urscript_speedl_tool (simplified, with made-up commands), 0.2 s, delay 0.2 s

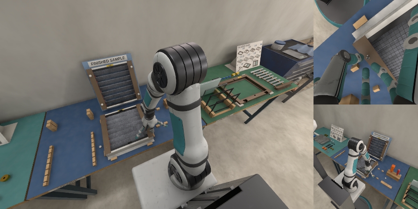R -46 756 411, 1 100 0, -40 0 92, 24, tips 0 -20 146, 112 -37 129, 12 16 147, -12 16 146, -111 -36 131. Base. Camera 845, 0 76 64, 100 0 0

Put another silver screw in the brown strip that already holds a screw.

speedl(in_tool([-0.175, 0.021, -0.013, 0.00, 0.00, 0.00]), a=5)
rq_move(216)
set_thumb([0.000, 0.000, 0.000])
set_index([0.000, 0.000, 0.000])
set_middle([0.000, 0.000, 0.000])
set_ring([0.000, 0.000, 0.000])
set_little([0.000, 0.000, 0.000])
set_base([0.000, 0.000, 0.00])
